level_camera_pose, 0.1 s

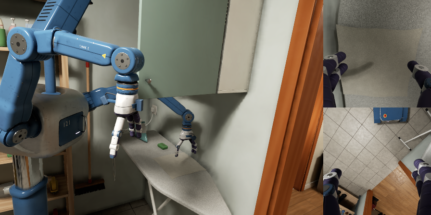R -87 270 594, 0 100 0, 29 0 96, 126, tips 0 -75 146, 12 74 147, -12 74 147. L 190 611 1237, 4 100 -6, -88 1 -47, 111, tips 0 65 146, 12 -64 147, -12 -63 147. Camera 1601, 2 26 97, 100 -7 0
R478568399500600500529500596126t500500500i500500500m500500500 L548653559504600494412501453111t500500500i500500500m500500500

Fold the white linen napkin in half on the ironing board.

L547653560504600494409501459089t500488500i500512500m500511500
